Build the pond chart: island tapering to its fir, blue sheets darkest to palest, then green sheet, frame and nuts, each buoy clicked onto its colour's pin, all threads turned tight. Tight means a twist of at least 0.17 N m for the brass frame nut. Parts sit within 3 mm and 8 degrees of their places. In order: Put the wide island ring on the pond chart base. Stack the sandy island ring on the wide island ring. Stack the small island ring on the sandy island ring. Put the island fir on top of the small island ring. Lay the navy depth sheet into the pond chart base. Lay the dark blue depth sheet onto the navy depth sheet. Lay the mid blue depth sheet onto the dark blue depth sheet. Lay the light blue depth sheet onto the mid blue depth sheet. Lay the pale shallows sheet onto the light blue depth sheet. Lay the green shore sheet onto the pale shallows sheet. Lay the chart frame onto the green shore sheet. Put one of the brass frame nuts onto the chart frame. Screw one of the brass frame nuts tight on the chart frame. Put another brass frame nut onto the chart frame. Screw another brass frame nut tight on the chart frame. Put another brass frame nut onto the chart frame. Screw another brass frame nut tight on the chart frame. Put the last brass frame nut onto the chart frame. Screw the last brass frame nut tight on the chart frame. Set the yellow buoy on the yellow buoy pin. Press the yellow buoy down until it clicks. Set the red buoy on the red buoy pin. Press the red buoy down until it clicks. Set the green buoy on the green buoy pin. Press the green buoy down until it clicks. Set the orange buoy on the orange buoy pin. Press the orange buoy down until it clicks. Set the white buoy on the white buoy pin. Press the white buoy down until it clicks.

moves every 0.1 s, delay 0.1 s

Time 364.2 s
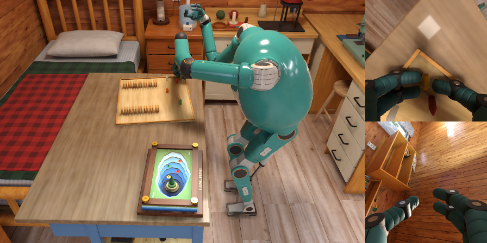C538 R508638688458445428587453485020t500480645i512518647m488518647e552725683 L495719638500600500568500427015t500517629i512485631m488485630e507665564

hold
Lt500495500i500504500m500504500
Li500505500m500505500
L500500500t500495500i500505500m500505500
Lt500496500i500505500m500505500
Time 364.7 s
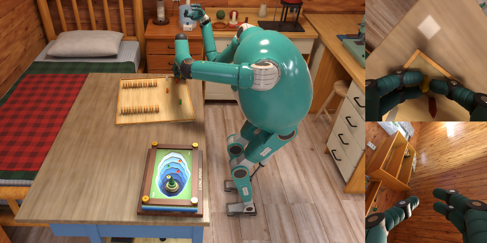C538 R508638688458445428587453485020t500480645i512518647m488518647e552725683 L495720638500600500568500427007t500513629i512489631m488489631e507665564

Lt500497500i500505500m500505500
Lt500501500i500501500m500501500
Lt500500499i500501499m500501499
Lt500497497i500502498m500502498
Li500502498
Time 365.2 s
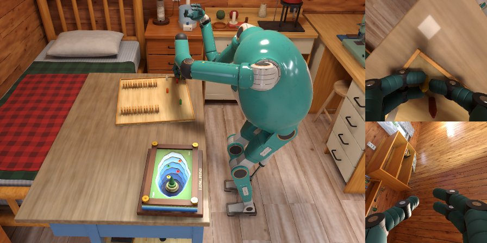C538 R508638688458445428587453485020t500480645i512518647m488518647e552725683 L495720638500600500568500427003t500512629i512492631m488491631e507665564

Lt500496498m500503498
L500501500i500502499m500503499
Li500503499
hold
hold
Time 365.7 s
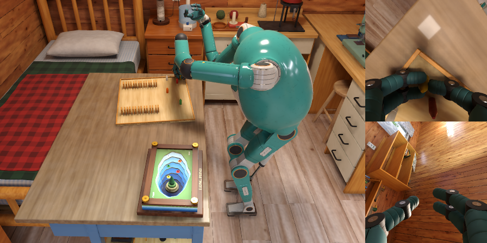C538 R508638688458445428587453485020t500480645i512518647m488518647e552725683 L495720638500600500568500427001t500510628i512493630m488492630e507665564

L500495500
L500488499500499500500
L500480495500496500500
L499476487500491500500
L498479470500480500500
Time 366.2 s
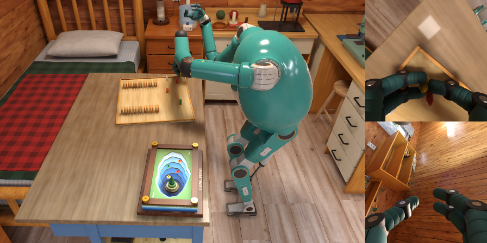C538 R508638688458445428587453485020t500480645i512518647m488518647e552725683 L496714637500600500571501430001t500510629i512493630m488492630e506662563

L498485455500468500500
L498490448500463500500
L498491447500462499500e491493448
L498491447499461499500e494491448
L497491447499461499500e498494449
